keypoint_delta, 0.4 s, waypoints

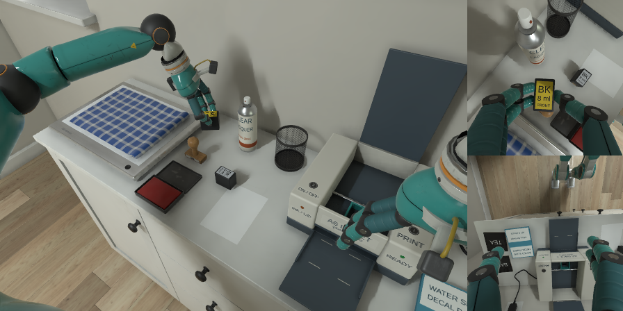R 186 349 164, 0 100 0, -81 0 58, 126, tips 0 -75 146, 12 74 147, -12 74 147. L -90 479 637, 34 94 0, 0 0 -100, 24, tips 0 19 145, 12 -22 146, -12 -22 146. Camera 1422, -4 70 71, 100 5 0

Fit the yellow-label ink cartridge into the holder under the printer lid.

R517500477499500500499500500 L525473449504501528494501498t500477490i500519493m500519493
